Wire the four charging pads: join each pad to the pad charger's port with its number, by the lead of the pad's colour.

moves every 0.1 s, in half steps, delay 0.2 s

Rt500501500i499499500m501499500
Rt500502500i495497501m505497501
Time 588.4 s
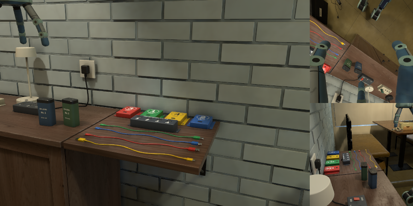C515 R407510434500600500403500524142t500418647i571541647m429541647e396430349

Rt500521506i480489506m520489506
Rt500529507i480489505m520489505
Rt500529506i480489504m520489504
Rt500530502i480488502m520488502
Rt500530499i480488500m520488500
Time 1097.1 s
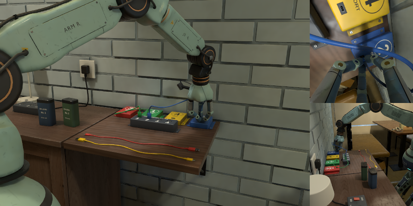C515 R544583491508598521594486530004t500496644i513509647m492507646e480484427

Rt500488500i502502500m494502501
Rt500494502i499500500m493502502
Rt500501502m492503503
Rt500508501m492503503
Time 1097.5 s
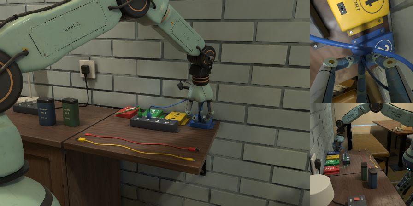C515 R544583491508598521594486530020t500481645i517511647m487508646e480484427

Rt500511501m494502503
Rt500512500m497501503
Rt500506500m499500503
Rt500498499m500500502
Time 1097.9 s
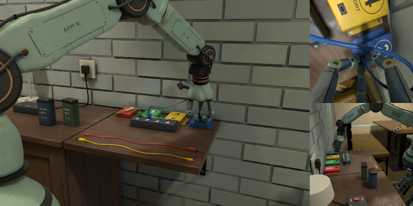C515 R544582491508598521594486530014t500492647i515510647m485508647e480483427

R500506500500500503500t500494499m501500501
Rt500494500m502501500
Rm502501498
hold
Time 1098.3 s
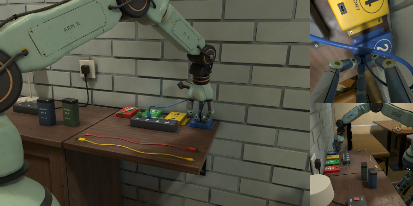C515 R544582491507598521594487530014t500489646i515510647m486507648e480484427

Rm500501497
Rt500499500m499500499
Rt500498500m498500500
Rt500497501m499500502
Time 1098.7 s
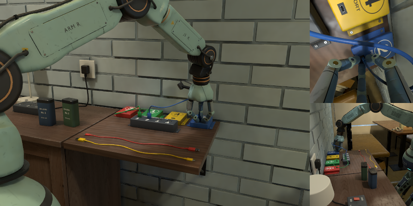C515 R544583491507598521594487530014t500488645i515510647m488508645e480484427

hold
R500500500498498499500t500496502
R502498501497496500500t500497502m499500501
R500496503496492499500m498499501
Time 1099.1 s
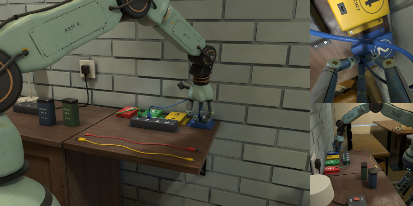C515 R544583491507598520594487531015t500487646i515510647m487508646e480484427

R502492504493488500500t500499501m499499500
R502490504492486501500t500501500
R502492504492484501500t500501500
R501492506492484501500t500500499i501500500m500501500
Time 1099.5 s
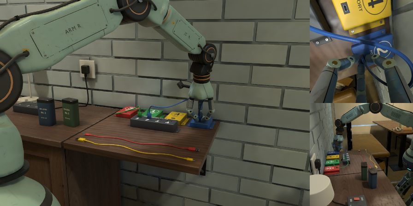C515 R544581491505599516591489539017t500485647i515510647m486507647e481487428

R501494506492484501500
R500494503492484501500t500499500
R500494503491484499500
R500494503491484499500
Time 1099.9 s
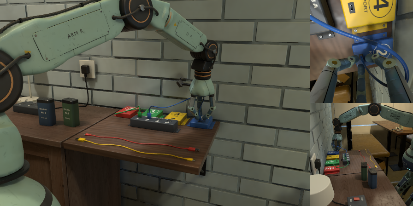C515 R544579492503599510586493551017t500485646i516510647m486508647e482491430

R500496503492486501500
R502498501494488501500
R500498503496492499500
R499498502497494500500
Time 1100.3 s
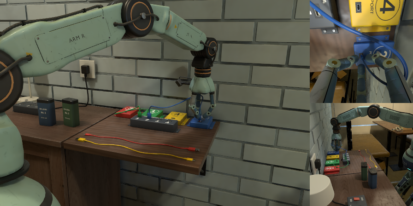C515 R544579492502600505580496560018t500485647i516510647m486508647e482495431

hold
hold
hold
hold
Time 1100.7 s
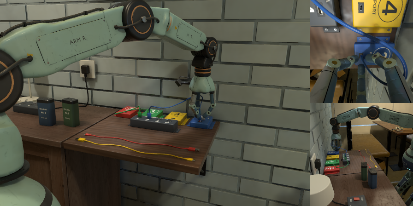C515 R544578493501600504578497562018t500485647i516510647m486508647e482497431

hold
hold
hold
hold
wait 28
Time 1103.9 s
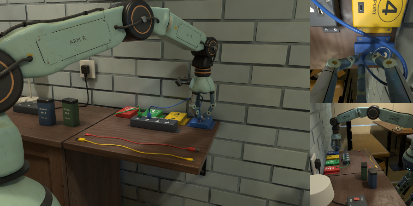C515 R544578493501600504578496562018t500485647i516510647m486508647e482497431

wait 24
Rt500504500i495496500m504498500
hold
Ri495496500
Rt500504499i496497498m504498498
R500502500t500501500i498499500m501499500
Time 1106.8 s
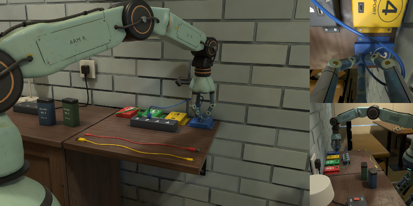C515 R544578493501600504578496562010t500488647i513507647m489506647e482497431

Ri498499500
R499502502t500499500i499500500
hold
R500500500
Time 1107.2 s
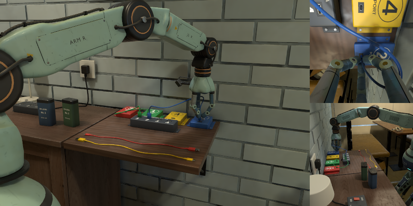C515 R544579493501600504578496562006t500489647i510506647m491505647e482497432

hold
hold
hold
Ri499499499
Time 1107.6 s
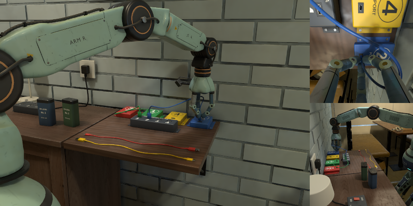C515 R544579493501600504578497562006t500489647i510506647m490505647e482497432

hold
hold
hold
Rt500505500i496498500m505497500
